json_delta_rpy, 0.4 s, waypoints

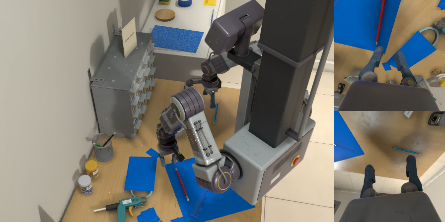R 384 -128 186, -1 -2 -100, 90 -44 0, 72. L 303 184 105, -6 3 -100, 42 91 0, 26. Base. Camera -455 853 1400, 53 -47 -71, -67 -74 -2

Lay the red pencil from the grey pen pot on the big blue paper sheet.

{"right": {"position": {"x": -0.5, "y": 0.7, "z": -0.9}, "rotation": {"roll": -0.2, "pitch": 0.1, "yaw": 0.1}}, "left": {"position": {"x": 8.9, "y": 32.7, "z": 47.1}, "rotation": {"roll": 0.1, "pitch": 0.5, "yaw": 0.1}}, "base": {"forward": 0.6, "left": 0.2, "turn_left": 0.0}}
